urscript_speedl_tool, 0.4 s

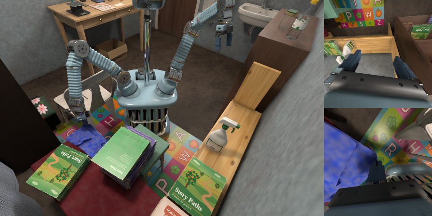R -481 1001 735, 0 100 0, -25 0 97, 2. L 410 466 967, 21 94 -27, 79 0 61, 94. Camera 1476, 5 73 68, 100 -7 0

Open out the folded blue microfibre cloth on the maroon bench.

speedl(in_tool([0.001, 0.001, 0.000, 0.00, 0.00, 0.00]), a=5) # right
rq_move(173) # right
speedl(in_tool([0.000, 0.000, 0.000, 0.00, 0.00, 0.00]), a=5) # left
rq_move(0) # left
